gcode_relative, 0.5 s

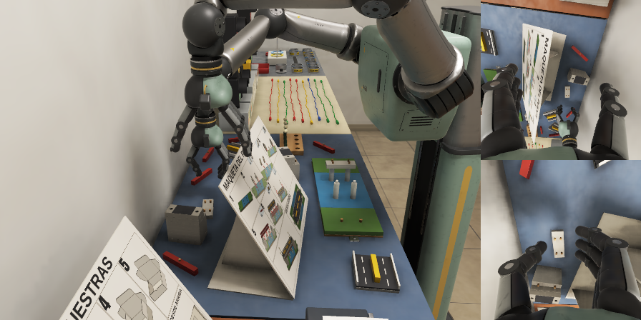R 602 21 105, 0 -1 -100, -100 -3 0, 46, tips 0 -32 145, 23 31 147, 0 32 146, -23 31 147. L 569 330 319, 0 0 -100, 100 -8 0, 126, tips 0 76 145, 23 -74 147, 0 -74 147, -23 -74 147. Base. Camera 516 1082 636, -1 -90 -43, -100 2 -3

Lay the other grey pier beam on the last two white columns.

T1 G91 G1 X7.3 Y44.8 Z-39.1 A0.1 B0.0 C-1.0 S46.0
